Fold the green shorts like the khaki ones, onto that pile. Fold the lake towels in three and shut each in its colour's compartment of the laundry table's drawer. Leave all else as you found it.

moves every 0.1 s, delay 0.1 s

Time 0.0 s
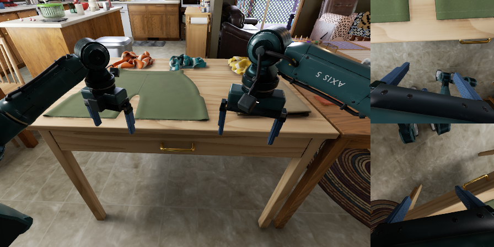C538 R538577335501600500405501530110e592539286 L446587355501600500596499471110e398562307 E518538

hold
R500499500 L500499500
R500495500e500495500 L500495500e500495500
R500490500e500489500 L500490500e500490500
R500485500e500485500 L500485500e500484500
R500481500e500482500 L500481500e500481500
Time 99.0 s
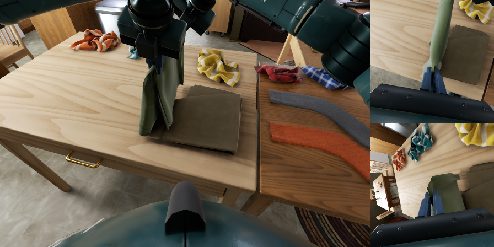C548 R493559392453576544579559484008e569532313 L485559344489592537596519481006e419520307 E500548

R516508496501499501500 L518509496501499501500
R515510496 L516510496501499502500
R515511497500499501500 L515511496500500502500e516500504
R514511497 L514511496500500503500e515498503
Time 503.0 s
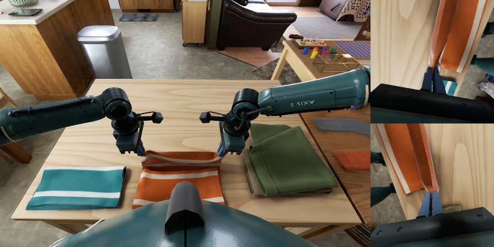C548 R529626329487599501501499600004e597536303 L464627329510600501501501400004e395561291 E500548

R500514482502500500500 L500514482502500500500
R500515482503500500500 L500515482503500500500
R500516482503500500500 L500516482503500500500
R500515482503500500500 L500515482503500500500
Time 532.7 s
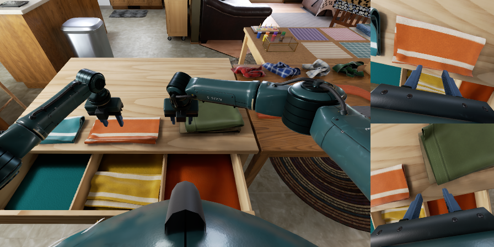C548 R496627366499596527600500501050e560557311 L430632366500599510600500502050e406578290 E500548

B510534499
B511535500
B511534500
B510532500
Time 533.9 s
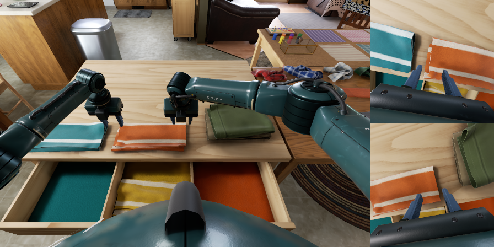C548 R496627366500596527600500500050e558557312 L430632366500599510600500502050e405578290 E500548

hold
hold
R500503501 L500502501
R499507502 L500504502
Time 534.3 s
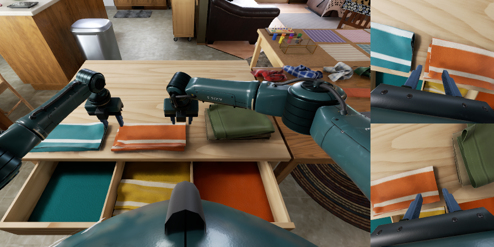C548 R496627366499596527600500500050e558557312 L430632366500599510600500502050e405578290 E500548

R498511502 L499508502
R497515502 L499511503
R497518503 L499514503
R497520504 L499516503
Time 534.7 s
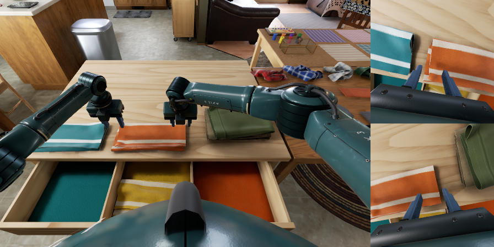C548 R495632367499596527600500500050e556559311 L430636368500599510600500502050e406578291 E500548

R498521504 L499517503
R499521503 L499518503
R499521503 L500518502
R500521503 L500518501501500500500
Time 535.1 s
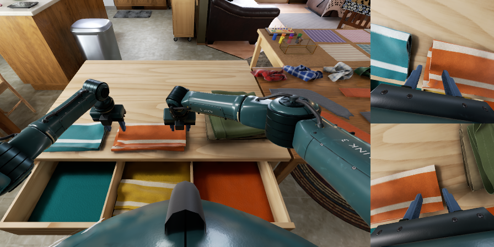C548 R495641369500596527600500501050e551564309 L429644369500599510600500502050e409580291 E500548

R500519503 L499517501
R500517502 L500515501
R499513501 L501511500
R500508501 L501508500
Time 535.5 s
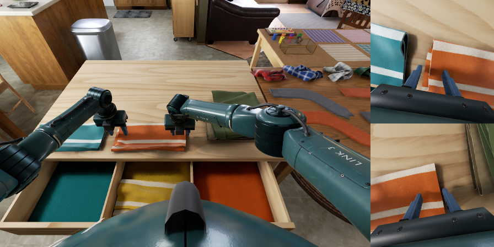C548 R495649370500596527600500501050e546568307 L429650369500599511600500502050e412582291 E500548

R500504500 L500504500
hold
hold
hold
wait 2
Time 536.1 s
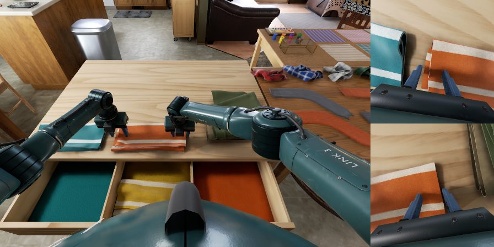C548 R495651370500596527600500500050e545570306 L429652369500599511600500502050e413583291 E500548

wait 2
R500500501 L501501500
R500502501 L501502500
R499503500 L500503500
R500503501 L500504500
R500503501 L500504500
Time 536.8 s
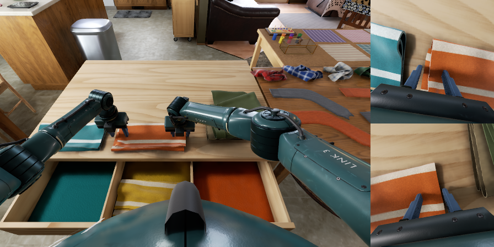C548 R494652370500596527600500501050e544570306 L429653369500599511600500502050e413583292 E500548

R500503501 L500504500
R500503501
R500503501 L500503500
R500503501
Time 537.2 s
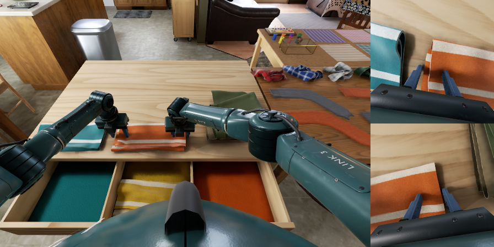C548 R495653371499596527600500500050e543571306 L429654369500599511600499502050e414583292 E500548

L500503500
R499502501500500500494 L501503500500500500494
L502503500
R498503500500500500490 L502504500499500500491
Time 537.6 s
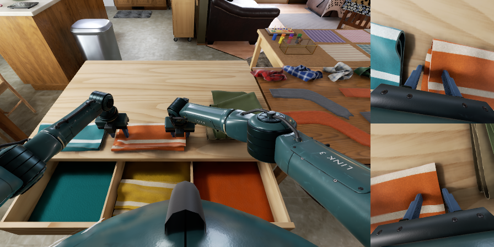C548 R494653371499596527600501501049e542571305 L430654370501599511600499501046e414583292 E500548

R498503500 L502503500
R498503500500501499490 L501503500500499501492
R498503500500500499490 L502504500
R499504501500500499493 L500504500500500501493
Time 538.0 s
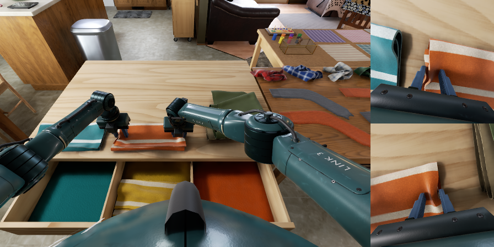C548 R493653371499596528600501500029e540571305 L431654370501599511600499502030e415583292 E500548

R499504501 L501504500
R499503500499500499494 L500504500499500501493
R498503500 L501504500
R500504500500501499493 L500504499500500501493
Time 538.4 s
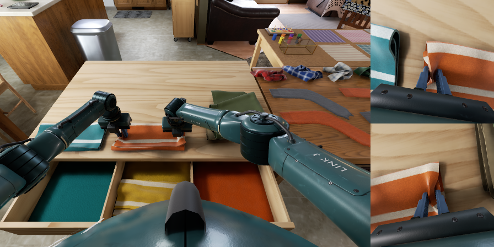C548 R491653371499596528600501501018e538571304 L432654370501599511600499501018e415583293 E500548

R499504500 L501504499
R500504501500500499496 L501504500499499500494
R499504501 L502504500499499500500
R500504500 L501505499
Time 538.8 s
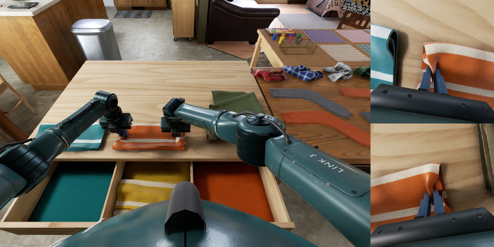C548 R490653371499596528600501501009e536571304 L433654370501599511600499501008e416583293 E500548

R499504500 L502505499
R498504500
L501504499
hold
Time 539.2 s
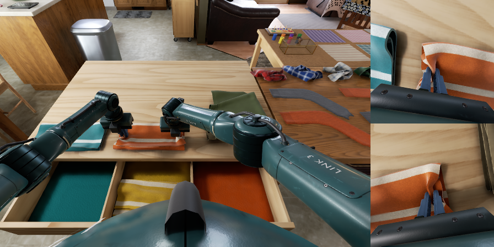C548 R490653371499596528600501501008e535571303 L434654370501599511600499502008e416583293 E500548

hold
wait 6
R500501500 L501502500
R500497499 L501498500
R500492500 L501493500
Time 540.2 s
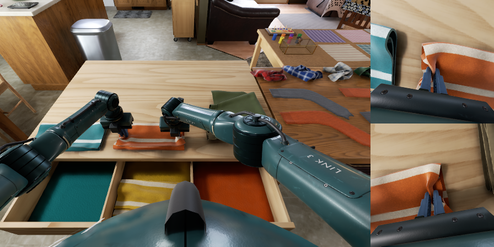C548 R490653371499596528600501500008e535571303 L434653370501599511600499502008e416583293 E500548

R500488500 L500488500
R500484500 L500483500
R500481500 L500481500
R500482500 L500483500
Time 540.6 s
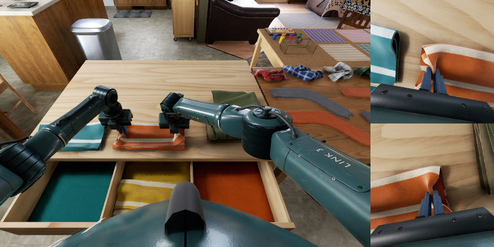C548 R489647371499596528600500501007e539568306 L434648369501599511600499502007e414582292 E500548

R500484500 L500486500500501500500
R501489500 L500489500
R501492501 L500492500
L499496500
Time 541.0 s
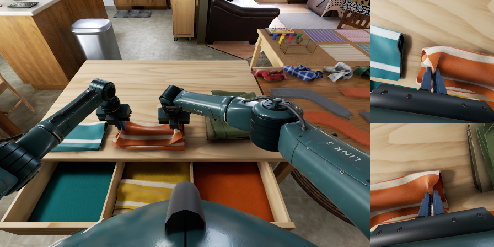C548 R490641371499596528600500501007e543565308 L435642369501599511600499501007e412581292 E500548

hold
R500500500
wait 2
R500503500 L501503500
R500506500 L501505500
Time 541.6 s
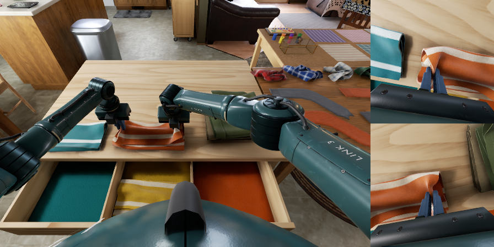C548 R490640371499596528600500501007e543564308 L434641369501599511600499501007e412581292 E500548

R500509500 L500508500
R500511499 L499511499
R501514499 L499513499
R501515500500501500500 L499514500500500501500
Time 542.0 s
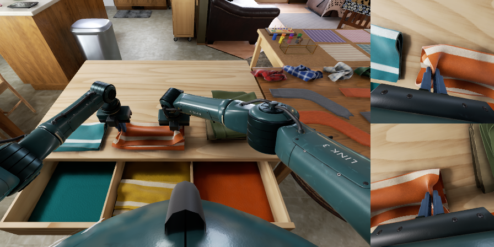C548 R490644371499596527600500501007e542566307 L434645369501599511600499501007e413582292 E500548

R501514500 L499513500
R500512499 L499512500500499500500
R501510499 L499509499
R500507499 L500506500
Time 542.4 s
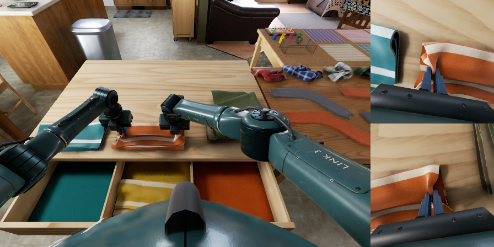C548 R490650370500596527600501500007e538569305 L434651369500599510600500502007e415583292 E500548

R500503500 L500504500
hold
hold
hold
R502500501500500502509
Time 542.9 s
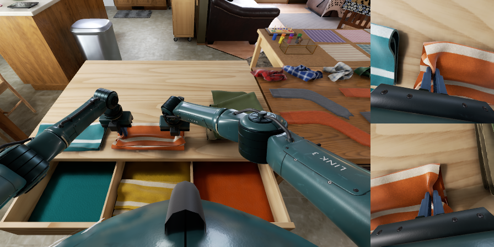C548 R490651370500596527600501500007e537570304 L434651369500599511600500502007e415583292 E500548

R503499501500499504521
R505498501500499505500
R506496500500499507522
R506495500500500508500
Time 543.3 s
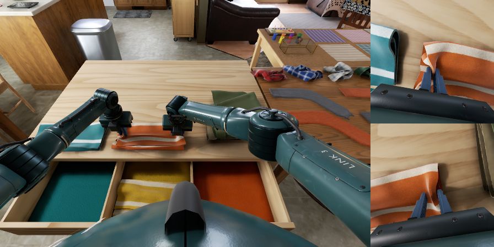C548 R491650371494596527600506500031e543570306 L434651369500599511600500502007e415583292 E500548

R506494500499500509514
R505495499499500510500
R504496499499500510507
R503497498499500509500
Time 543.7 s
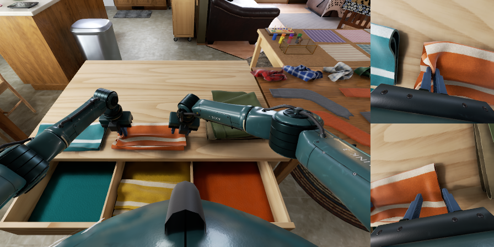C548 R494648370480594527598520500054e555570307 L434651369500599511600500502007e415583292 E500548

R502498498499499508500
R501498499499499506500
R501499499499500504500
hold
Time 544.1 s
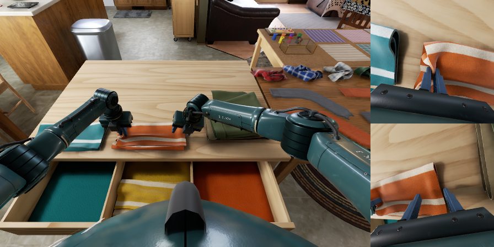C548 R495647370470592525595530501056e562571307 L434651369500599511600500502007e415583292 E500548

R500500500500500501500
R499500500
hold
hold
R500503500
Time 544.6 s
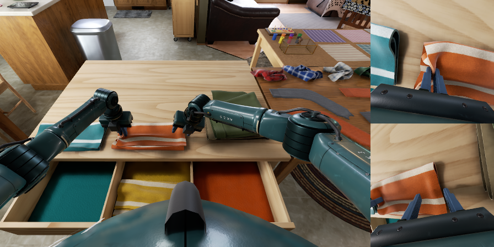C548 R495647370469592525595532501056e563572306 L434651369500599511600500502007e415583292 E500548

R499506500
R498507500
R498507501
R498507501
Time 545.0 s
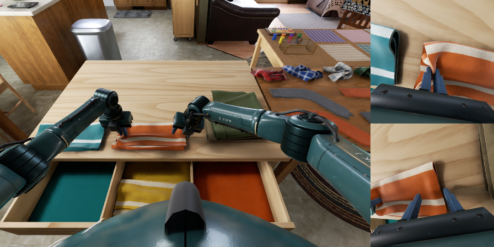C548 R494649370469592525595532501056e562573306 L434651369500599511600500502007e415583292 E500548

R499507501
R499504500501501500500
hold
hold
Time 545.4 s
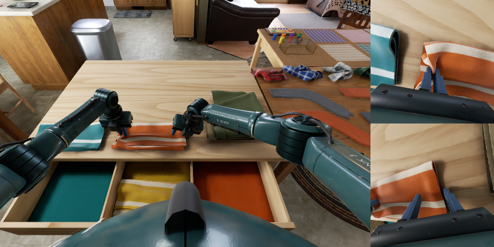C548 R494651370469592526595532500056e560574305 L434651369500599511600500502007e415583292 E500548

hold
hold
R500502501
R499503501
R499504501
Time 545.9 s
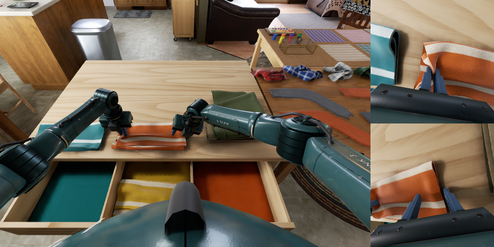C548 R494652370469592526595532500056e560574305 L434651369500599511600500502007e415583292 E500548

R499503501
R499503501
R498503501
hold
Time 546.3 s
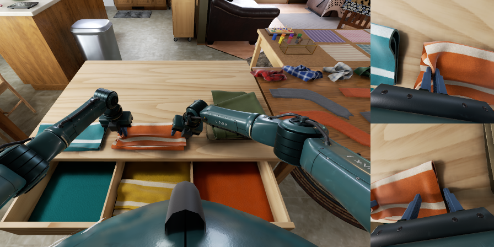C548 R493652370470592526595531500056e558574305 L434651370500599511600500502007e415583293 E500548

hold
hold
R498503501500499501494
hold
R496502500500500501493
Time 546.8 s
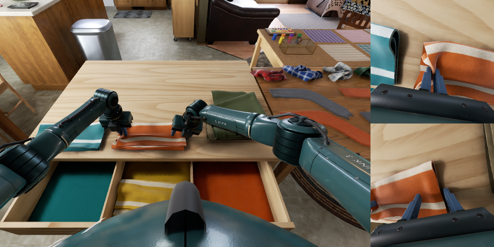C548 R493653370470592526595531500051e558574305 L434651370500599511600500502007e415583293 E500548

R496502500
R497502500500500500493
R496502500
R497501501500500500494
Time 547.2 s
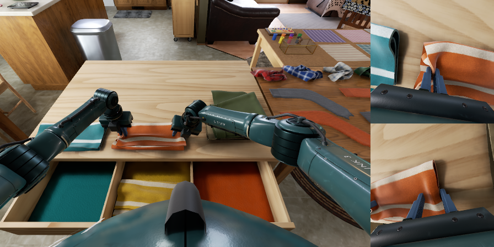C548 R492653370470592526595531500038e556575305 L434651369500599511600500502007e415583292 E500548

R497501501
R497501501500500501495
R497502501
R497502500500500500494
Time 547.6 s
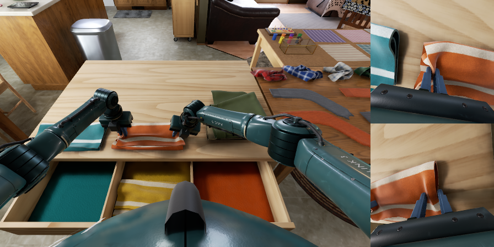C548 R491653370470592526595531500027e555575305 L434651369500599511600500502007e415583292 E500548

R497502500
R497502500500500500493
R497502500
R497502500500500500494
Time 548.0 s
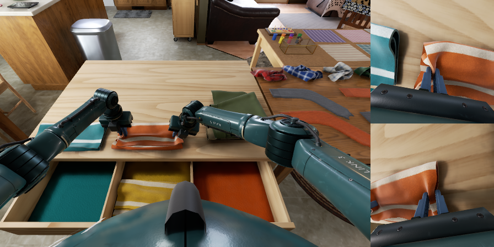C548 R490654371470592526595531500016e553575305 L434651369500599511600500502007e415583292 E500548

R497503501
R498503501500500500494
R498503500500500500494
R498504499
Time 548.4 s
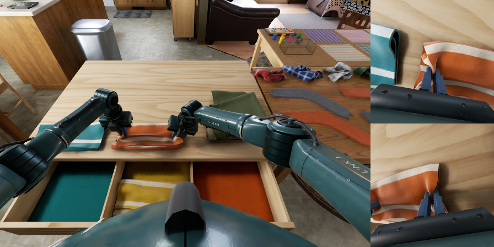C548 R489653371469592526595532500008e552575305 L434651370500599511600500502007e415583293 E500548

R497505500
R497504499
hold
hold
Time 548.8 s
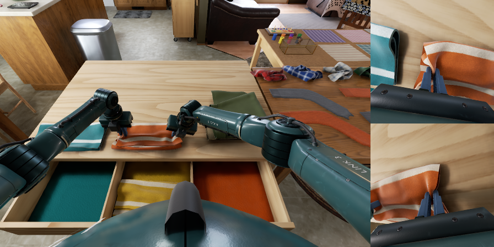C548 R488653371469591526595532500007e552575305 L434651370500599511600500502007e415583293 E500548

hold
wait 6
R500502500500500498500 L501500500
R500499500 L501497500
R501495500499500497500 L500494500
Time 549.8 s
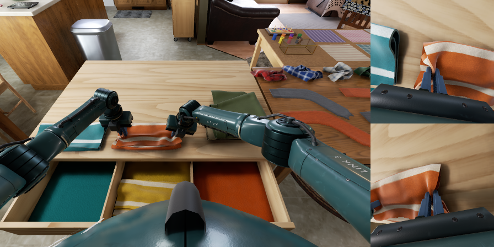C548 R488653371470592526595531500007e552575305 L434651369500599511600500502007e415583292 E500548

R502491500499500496500 L500491500
R500486500500500496500 L500487500
R500484500500500495500 L500486500
R500484500500500495500 L500487500500501500500
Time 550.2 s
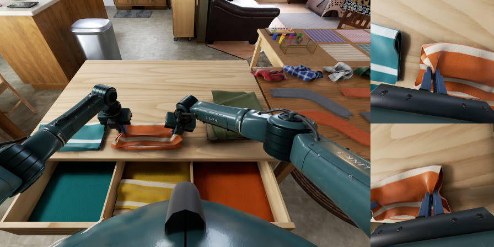C548 R488648370475593526597526500006e552572306 L434646369500599511600500502007e414582292 E500548

R500487500499500496500 L500489500
R501490501 L500492500
R500493500500500498500 L500494500500500499500
hold
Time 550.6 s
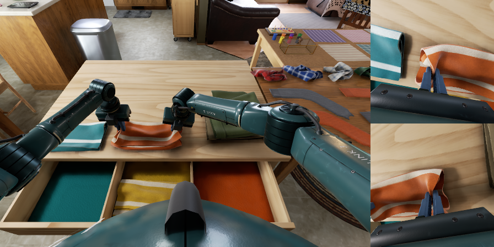C548 R488643370480595525598521500006e552568308 L434642369501599511600499501007e412581292 E500548

hold
hold
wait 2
R500495500 L500495500
R500488499 L500489500
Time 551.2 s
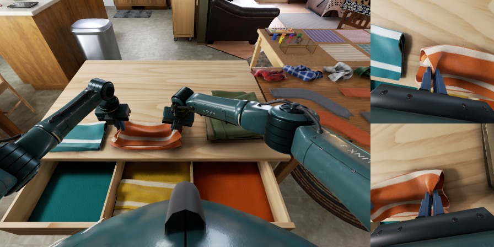C548 R488642370480595525598520500006e552568308 L434642369501599511600499501007e412581292 E500548

R500480499499499499500 L500482499
R500476498499499498500 L500478497
R500473497 L500475496
R500475494499500498500 L500477495e489492499
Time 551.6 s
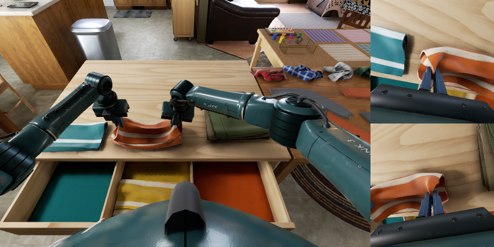C548 R488633370482595525598519501006e555562310 L434633368501599511600499501007e409579292 E500548

R500483492499499497500 L500483493
R501491490 L500491491
R502496485499500498500 L502496485
R504498480498500498500 L503498479
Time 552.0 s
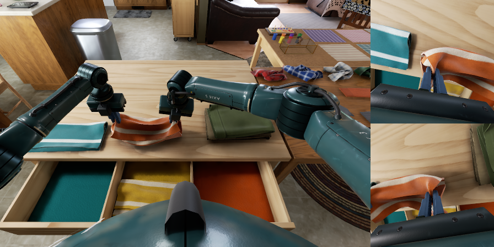C548 R488627367484596524599516501006e557559311 L434627366501599511600499501007e405577291 E500548

R505498474 L505499474499500500500
R507498470499500498500 L506499470
R508499467499500498500 L508499467
R509500465499500498500 L509499465499500500500
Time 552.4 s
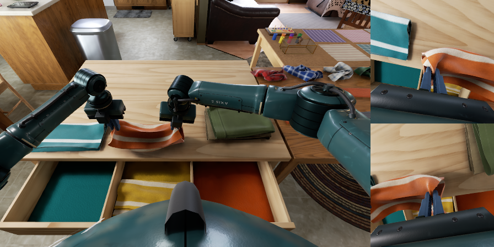C548 R490626356486597522599514501006e564559311 L436626355501599510600499501007e400580284 E500548

R509499466499500498500 L510500466498500500500
R510499468499500498500 L511500468
R511500472498500498500 L511500472498500500500
R513501476 L511500476
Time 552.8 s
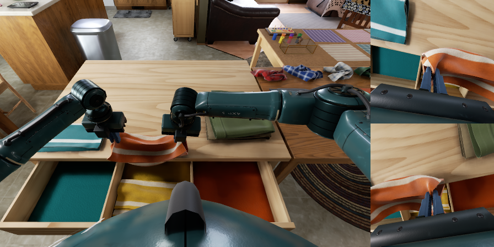C548 R494625342489597522599511501006e572559310 L441626340501600509600499501007e395583277 E500548

R514501481499499498500 L514501481
R515500484 L516501484499500500500
R517500485499500499490 L518501485
R520501485499500499500 L520501486499500500500
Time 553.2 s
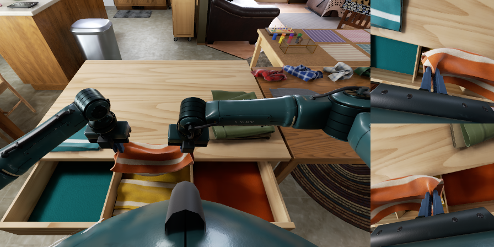C548 R500626333491598520600509501006e578559309 L446626332501600508600499501007e395585275 E500548

R523501486499500499500e520495494 L523501486
R525501487499500498500 L526501487499500500500
R527501488 L527501487
R529502488499500499500 L529502488499500500500e516506508
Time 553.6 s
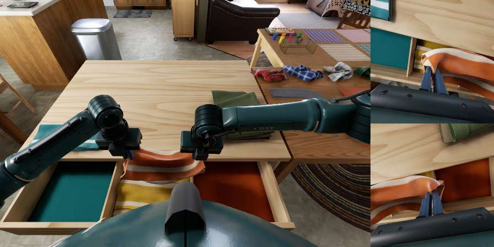C548 R510626327492598519600508501005e587557306 L456627326501600507600499501007e399588276 E500548

R530502489499500499500 L530502488e514500512
R530502490499500498500 L530502490e515499514
R531502491 L531501492499500500500e517501514
R531502492499500499500 L531502493e518498516
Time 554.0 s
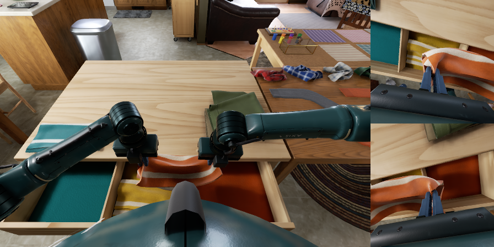C548 R524627322494598518600506501005e601556298 L470628320500600506600500501007e408590282 E500548

R530502494499500499500 L530502493e519499514
R529502495499500498500 L529502494499500499500e521503510
R528502496 L528502496e523504508
R528503497499500498500 L528502498e522499511
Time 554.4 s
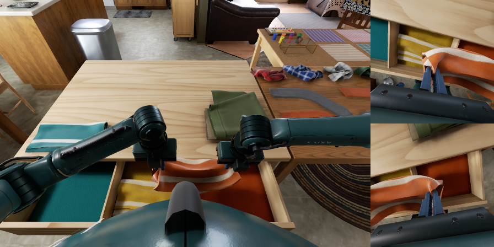C548 R536628319495598517600505501005e609554293 L482628318501600504600499502007e415590286 E500548

R528504499 L527503499e520495513
R528504499500500499500 L526504499e520497511
R528504499 L527504499e523500507
R528504498500500499500 L528504499
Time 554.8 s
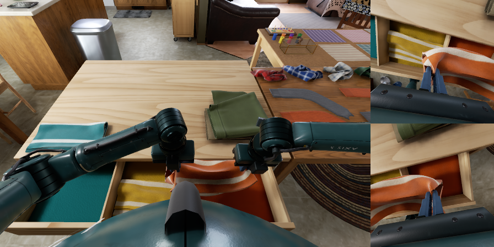C548 R548629319496599517600504501005e617552285 L494630317501600504600499502007e424589291 E500548

R528505499500500498500 L528504499
R528506499 L527505499
R528506500 L528506499
R528506500500500499500 L528506499
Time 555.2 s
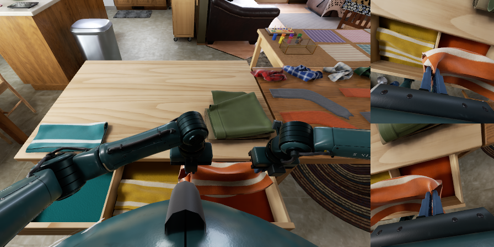C548 R560632318497599517600502501005e623550276 L506632317501600504600499501007e435590293 E500548

R526505500500500498500 L525505499
R522505500 L521504500
R516504500 L516504500
R511503500 L511503500
